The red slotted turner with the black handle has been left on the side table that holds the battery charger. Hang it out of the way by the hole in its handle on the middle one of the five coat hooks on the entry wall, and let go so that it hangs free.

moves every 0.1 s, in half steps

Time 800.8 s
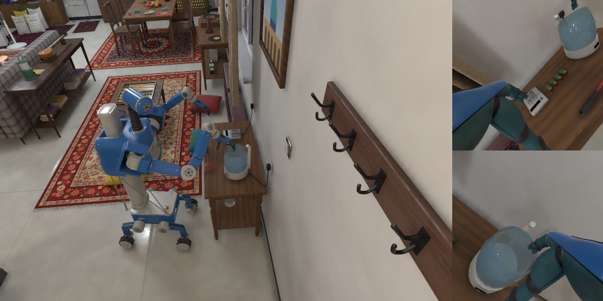C541 R485817617500600500600500495096t515488623i521606624m504606625e426811555 L435817729501600499400501506096t515512623i521394624m504394625e344814740

R499496499 L499496499
E494498
E477492
E453484
R497498497 E425475
E398466
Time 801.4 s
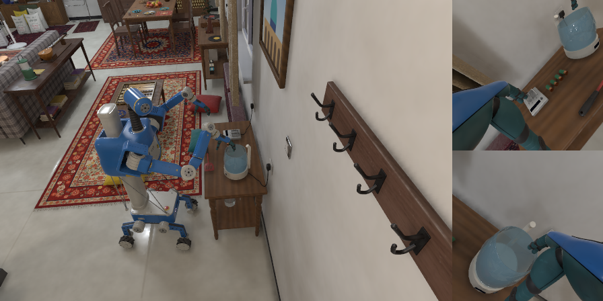C541 R485816617500600500600500495096t515488623i521606624m504606625e426811555 L435816729501600499400501506096t515512623i521394624m504394625e344814740

E374458
E354451
E339446
E329442
E325441
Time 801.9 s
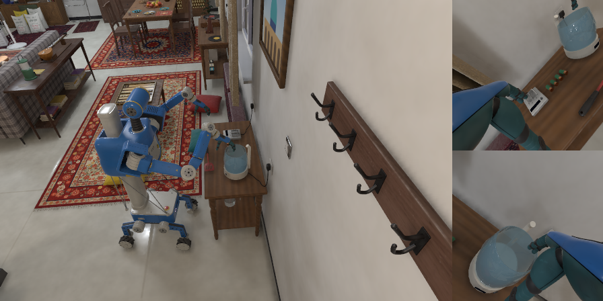C541 R485817617500600500600500495096t515488623i521606624m504606625e426811555 L435816729501600499400501506096t515512623i521394624m504394625e344814740

E328442
E337445
E352450
E372457
E396465
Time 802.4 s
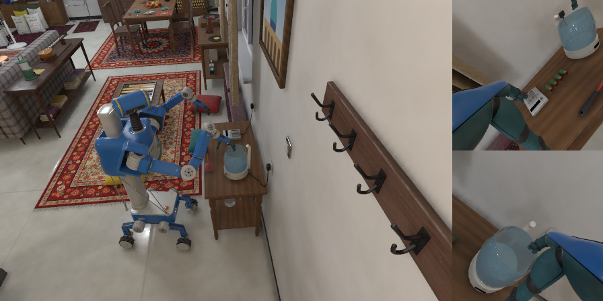C541 R485817617500600500600500495096t515488623i521606624m504606625e426811555 L435816729501600499400501506096t515512623i521394624m504394625e344814740

E423474
E453484
hold
hold
hold
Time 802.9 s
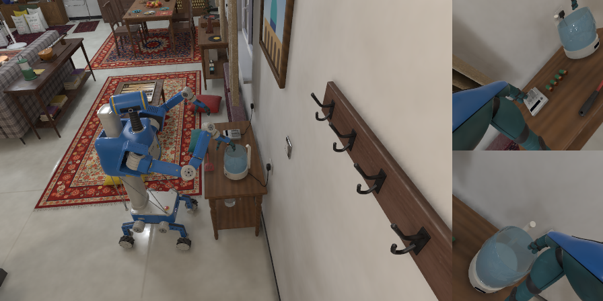C541 R485817617500600500600500495096t515488623i521606624m504606625e426811555 L435816729501600499400501505096t515512623i521394624m504394625e344814740

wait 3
E501501
E512507
E535520
E566538
E598557
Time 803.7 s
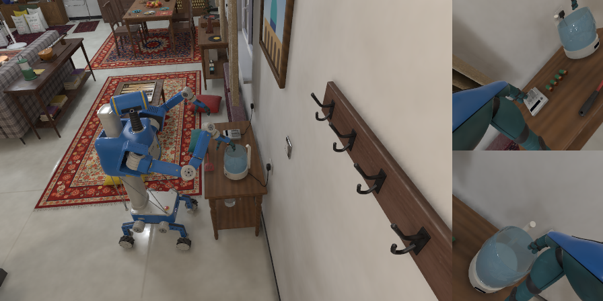C541 R485817617500600500600500495096t515488623i521606624m504606625e426811555 L435816729501600499400501506096t515512623i521394624m504394625e344814740

E626573
E645583
E654588
E652587
E639579
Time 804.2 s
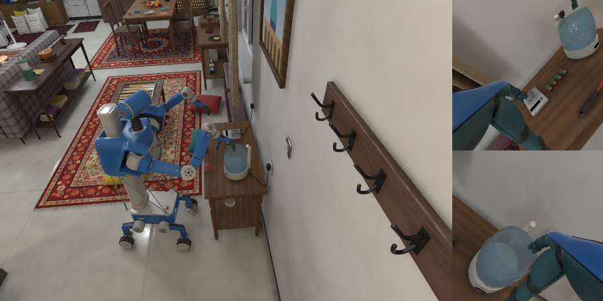C541 R485817617500600500600500495096t515488623i521606624m504606625e426811555 L435816729501600499400501506096t515512623i521394624m504394625e344814740

E616566
E584548
E549528
hold
hold
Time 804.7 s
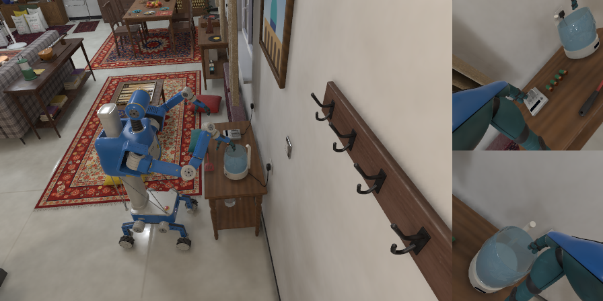C541 R485817617500600500600500495096t515488623i521606624m504606625e426811555 L435816729501600499400501505096t515512623i521394624m504394625e344814740

hold
hold
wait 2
B500501501
B500510510
B499524525
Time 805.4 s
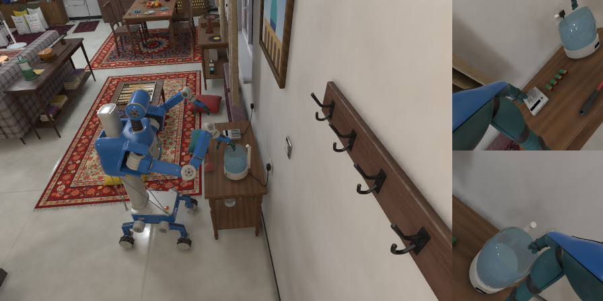C541 R485817617500600500600500495096t515488623i521606624m504606625e427811558 L435816729501600499400501505096t515512623i521394624m504394625e342814741

B499539540
B498550551
B497556557
B497555558
R496494499 B498548551
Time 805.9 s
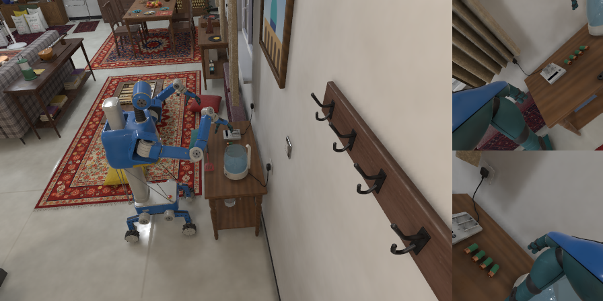C541 R480816673500600500599500515096t515488623i521606624m504606625e434811602 L409817774501600499401501486096t515512623i521394624m504394625e317815766

B498539541
B499525525
hold
hold
hold
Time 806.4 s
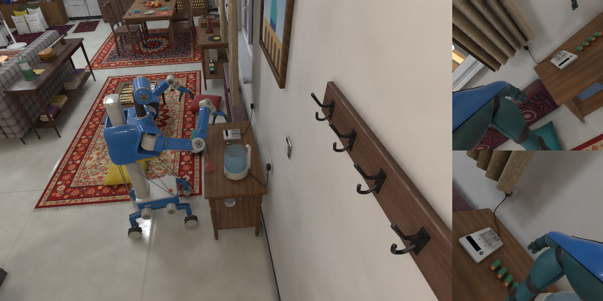C541 R474816696500600500597500523096t515488623i521606624m504606625e434810622 L395816790501600499402501478096t515512623i521394624m504394625e304815775

hold
hold
hold
hold
hold
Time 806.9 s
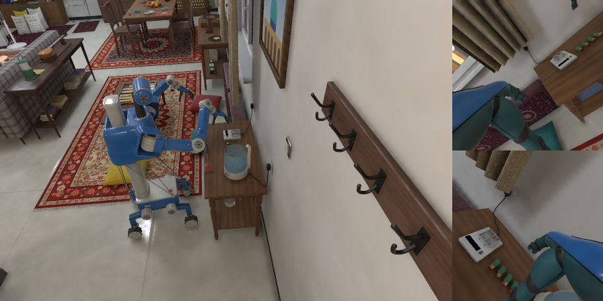C541 R474816695500600500597500523096t515488623i521606624m504606625e434810623 L396816789501600500402501478096t515512623i521394624m504394625e304815775

hold
R489506501t500509501i500491501m500491500
R477512501t500512501i500488501m500488500e504508474
R466516500500502500500t500514501i500487500m500488500e508504469
R463518499t500512500i500489500m500488500e509502465
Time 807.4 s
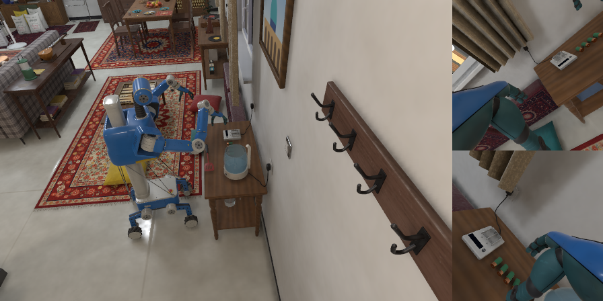C541 R471818695500600500598500522079t515500624i521593625m504595625e435811620 L396816789501600500402501478096t515512623i521394624m504394625e304815775

R456526501500502500500t500512500i500488500m500488500e507508466
R452534499t500505500i500495500m500489500e498520472
R450542499500504500500t500505500i500495500m500495500e491534476
R450548499t500499500i500499500m500500499
R452552499499502502500t500508500i500494500m500498500
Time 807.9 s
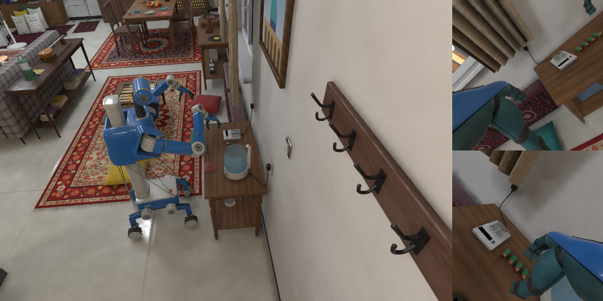C541 R459827694501600501598499520057t515510625i521582625m504582625e433816617 L396816789501600500402501478096t515512623i521394624m504394625e304815775

R453558496499502502500t500503500i500498500m500498500
R459562495500504500500t500509499i500494499m500496500
R464566495500504500500t500499500i500501500m500499500
R467566498
R471568499500504500500m500501500
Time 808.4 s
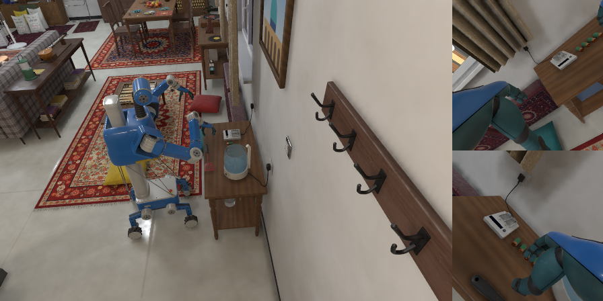C541 R449843693500600501599500517050t515515624i521579625m504580625e428827614 L396816789501600500402501478096t515512623i521394624m504394625e304815775

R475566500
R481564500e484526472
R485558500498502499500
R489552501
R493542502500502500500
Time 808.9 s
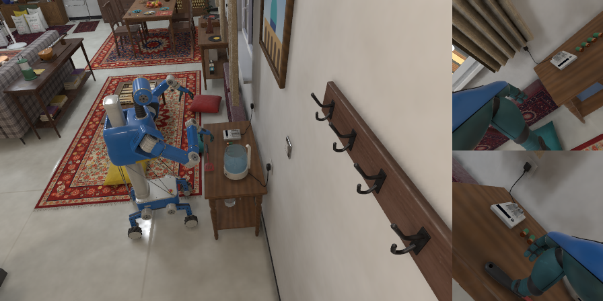C541 R444858692501600500599499515052t515513625i521580625m504580625e423833611 L396816789501600500402501478096t515512623i521394624m504394625e304815775

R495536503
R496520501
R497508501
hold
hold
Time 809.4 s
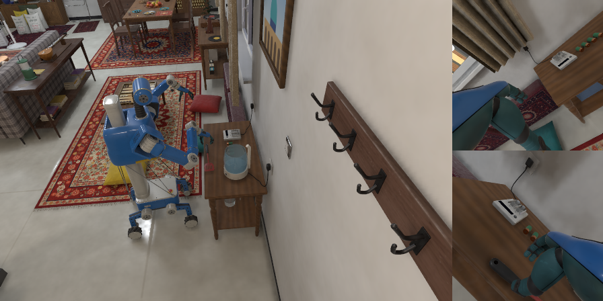C541 R444863692500600500599499514052t515513625i521580625m504580625e421835610 L396816789501600500402501478096t515512623i521394624m504394625e304815775

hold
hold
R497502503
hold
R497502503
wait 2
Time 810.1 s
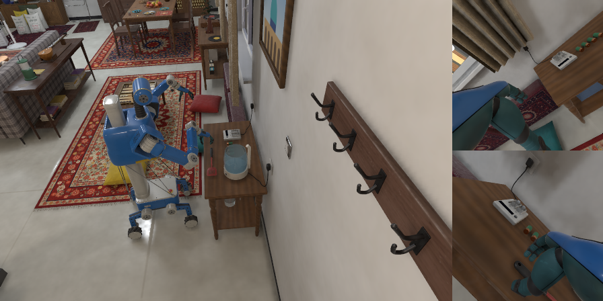C541 R443863692500600501599500514052t515513625i521580625m504580625e421835610 L396816789501600500402501478096t515512623i521394624m504394625e304815775

R504502495500502500500
R511504485
R518508476500502500500
R520510471500504500500
R520514469500506500500
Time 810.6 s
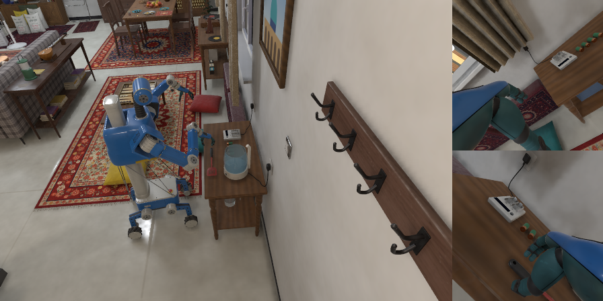C541 R447864688500600501599500512052t515513625i521580625m504580625e422836606 L396816789501600500402501478096t515512623i521394624m504394625e304815775

R520518469500506500500
R519522473500504500500e501502456
R518522476500504500500
R514524481500504500500
R510524488500504500500
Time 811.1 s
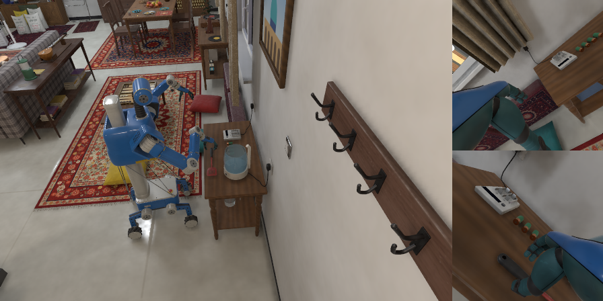C541 R452869681500600501600500508052t515513625i521580625m504580625e421837599 L396816789501600500402501478096t515512623i521394624m504394625e304815775

R504520493498504499500
R503516497
R502510501500502500500
hold
hold
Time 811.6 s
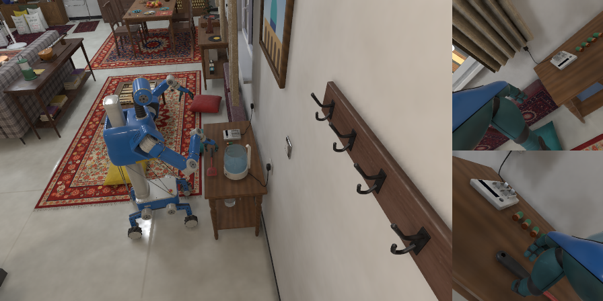C541 R453873679500600500600500506052t515513625i521580625m504580625e420838598 L396816789501600500402501478096t515512623i521394624m504394625e304815775

hold
R497504501t500504500i500498500m500499500
R500506500t501515498i500491499m500496499
R500510500t500506500i500497500m500498500
R500510500t501515497i500490498m500493499
R497508501t499495501i500502501m500498501
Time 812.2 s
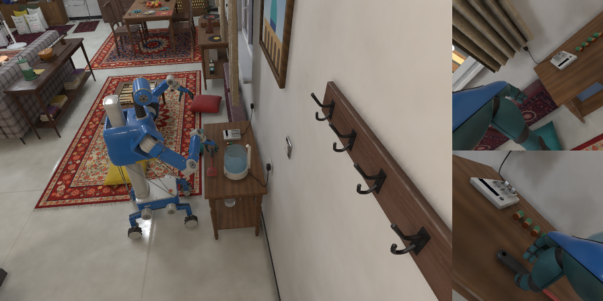C541 R453874679500600501600500506032t516527623i521571624m504575624e420838598 L396816789501600500402501478096t515512623i521394624m504394625e304815775

R497508501i500503501
R497510501t499491501m500502501
R500510500m500501500
R499508502501498498500
R497508501
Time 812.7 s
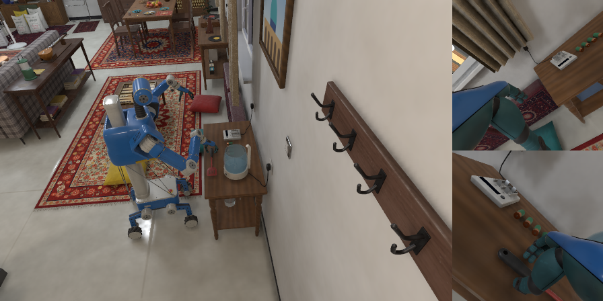C541 R453876679501600501600499507044t515518624i521576626m504576625e419839597 L396816789501600500402501478096t515512623i521394624m504394625e304815775

R497508501500500500500
R499508502
R499508502
R497508501
R497508501
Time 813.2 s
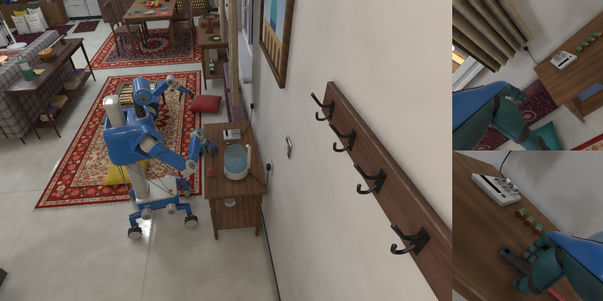C541 R453878679500600501600500506044t515518624i521576626m504576625e419840597 L396816789501600500402501478096t515512623i521394624m504394625e304815775

R497510501
R499500502
Ri500500499
hold
hold
hold
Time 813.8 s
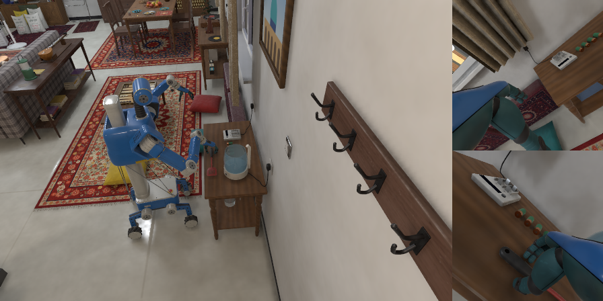C541 R453877679500600501600500506044t515517624i521576625m504576625e419840597 L396816789501600500402501478096t515512623i521394624m504394625e304815775

Ri500500501
Rt500505500i500496501m500495500
R499504502
Rt500505500i500494500m500495500
Rt500504500i500494500m500495500
Rt500504500i500494500m500495500
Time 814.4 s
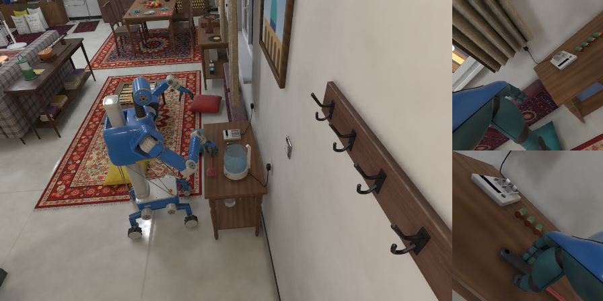C541 R453877679500600501600500506033t515523624i521571626m504570625e419840597 L396816789501600500402501478096t515512623i521394624m504394625e304815775

Rt500504500i500493500m500495500
Rt500504500i500493499m500495500
Rt500504500i500493499m500495500
Rt500504500i500494500m500495500
Rt500499500i500499500m500495500
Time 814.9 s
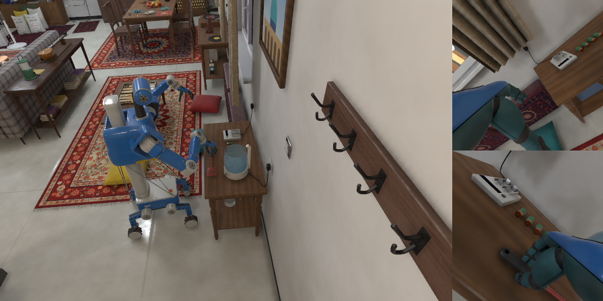C541 R453877679500600501600500506021t515527625i521563626m504563626e419840597 L395816789501600500402501478096t515512623i521394624m504394625e304815775

Rt501510498i500494498m500497499
Rt502522493i499488495m500495497
Rt503530489i499483493m500492496
Rm500492496
Rt503529489i499482493m500490496
hold
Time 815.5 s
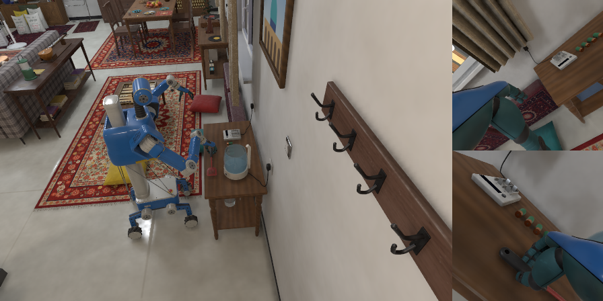C541 R453878679500600501600500506018t515529624i520562625m504562625e419840597 L396816789501600500402501478096t515512623i521394624m504394625e304815775

hold
hold
R499496502
R499490502
R499480504
R497474503
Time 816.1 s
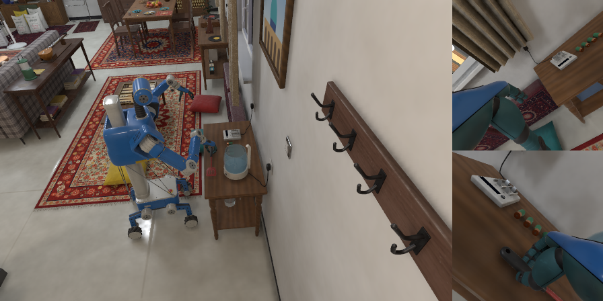C541 R453876679500600501600500506018t515529624i520562625m503561625e419839598 L396816789501600500402501478096t515512623i521394624m504394625e304815775

R497468503
R497466501
R496462501
R494458500498500499500
R494454500
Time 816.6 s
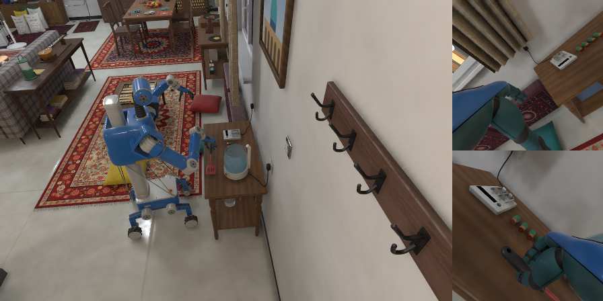C541 R453866679500600501600500506018t515529624i520562625m503561625e421837599 L396816789501600500402501478096t515512623i521394624m504394625e304815775

R493454502
R492456504e514482494
R492456504
R492458504
R491460501
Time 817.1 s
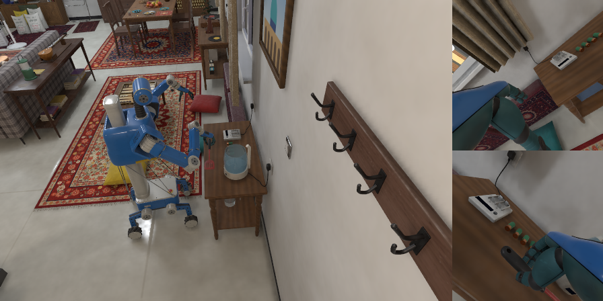C541 R451854680500600501600500506018t515529624i520562625m503561625e425833601 L396816789501600500402501478096t515512623i521394624m504394625e304815775

R491464501
R493468502t502528489
R495476503
R496482501
R496490501
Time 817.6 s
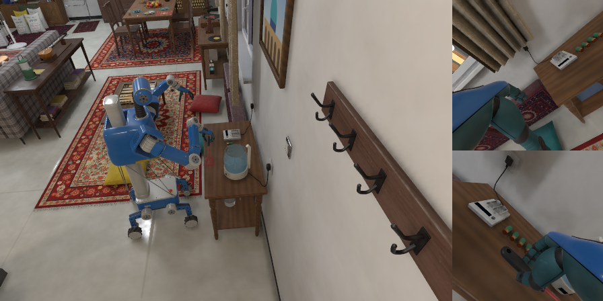C541 R450846679500600501600500506018t514529624i520562625m503562626e426830604 L396816789501600500402501478096t515512623i521394624m504394625e304815775

hold
hold
hold
E494499
E475496
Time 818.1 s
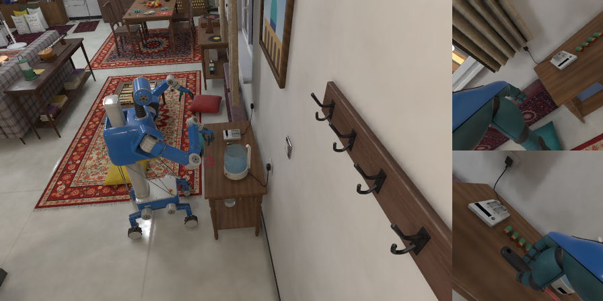C541 R450846679500600501600500506018t514529624i520562625m503562626e427830604 L396816789501600500402501478096t515512623i521394624m504394625e304815775

E447492
E415487
E386483
E362479
E347477
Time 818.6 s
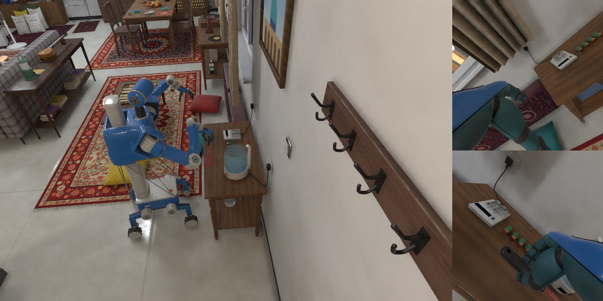C541 R450846679500600501600500506018t514529624i520562625m503562626e427830604 L396816789501600500402501478096t515512623i521394624m504394625e304815775

E340476
R498500501 E343476
E355478
E376481
E404485
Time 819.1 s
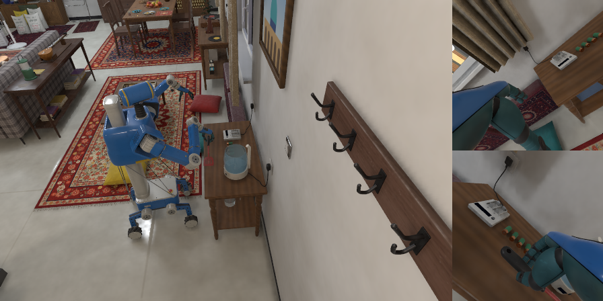C541 R450846679500600501600500506018t514529624i520562625m503562626e427830604 L396816789501600500402501478096t515512623i521394624m504394625e304815775

E437490
hold
hold
hold
hold
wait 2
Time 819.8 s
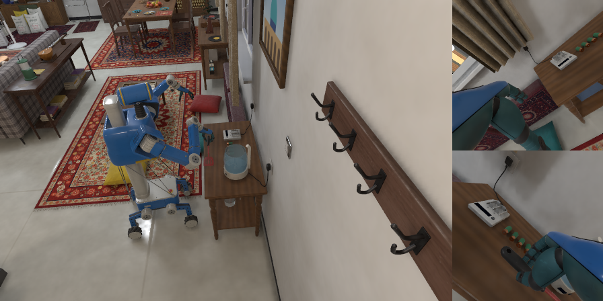C541 R450846679500600501600500506018t514529624i520562625m503562626e427830604 L396816789501600500402501478096t515512623i521394624m504394625e304815775

hold
R499496502 L497498501
R499486502t501528490m501489495e501486483 L497488501e505478504
R497470501e501470481 L497472503e503462503
R497456501e501458483 L497458503e504450506
R497448501e502456486 L497448501e507444509
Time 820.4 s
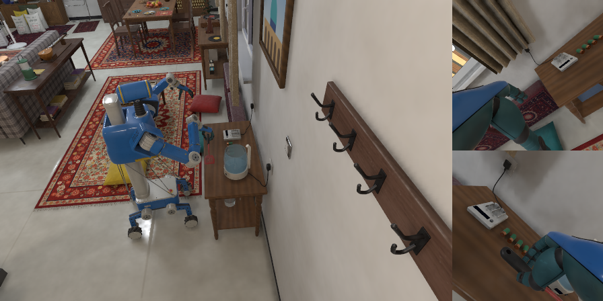C541 R450840679500600501600500506018t513529624i520561625m503562626e427825604 L395810789501600500402501478096t515512623i521394624m504394625e304810775

R498448504e501456487 L499450502e508444508
R498456504e500458485 L498458504e504448506
R499460502e499460482 L497462503e503452503
R497458501e499460482 L497460501e505450504
R497456501e499458482 L497458501e505448504
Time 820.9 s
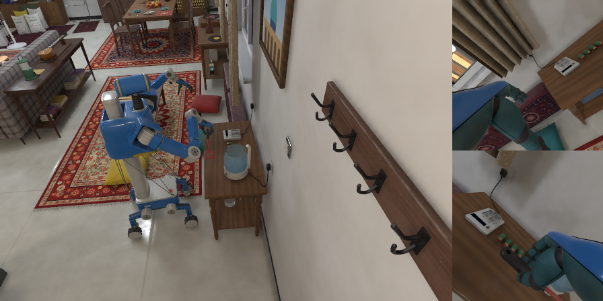C541 R450829679500600501600500506018t513529624i520561625m503562626e427813604 L395799789501600500402501478096t515512623i521394624m504394625e305798775

R497456501e499458482 L499458502e504448506
R499458502e499460482 L498460504e505448504
R499460502t504528490e500460480 L498460504e503450503
R498468504e496464479 L497470503e500456500
R497482503e496476479 L497482501e500468500
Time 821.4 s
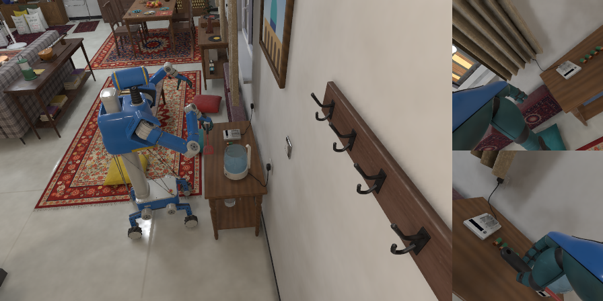C541 R450817679500600501600500506018t514529624i520561625m503562626e427801604 L396787789501600500402501478096t515512623i521394624m504394625e304787775

L497496501
hold
hold
R499498502
hold
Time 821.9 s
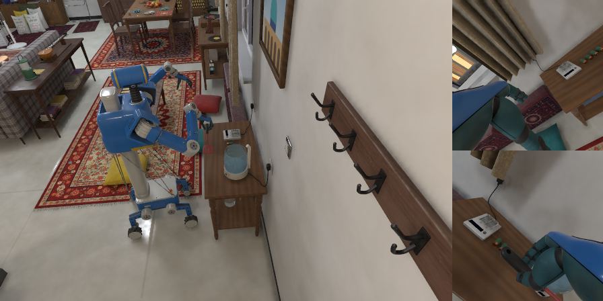C541 R450816679500600501600500506018t514529624i520561625m503562626e427800604 L396786789501600500402501478096t515512623i521394624m504394625e304785775

hold
R503498499
R510492498502500501500e509490469
R520486493504500500500e517478459
R529480488504502500500e524468452
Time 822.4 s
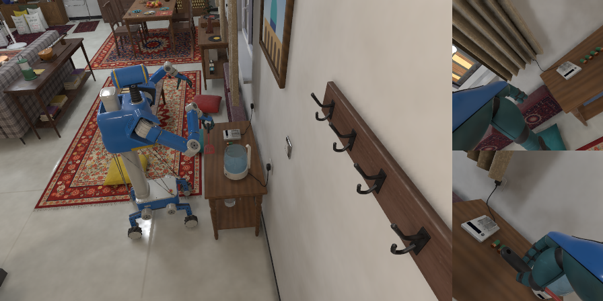C541 R453814678500600503600500506018t514529624i520561625m503562626e429797602 L396786789501600500402501478096t515512623i521394624m504394625e304785775

R538476481506504500500e527460446
R547466476508506501500e529448436
R556456469511510500500e529434430
R562444461511514500500e527422425
R568432452513518499500e524408417
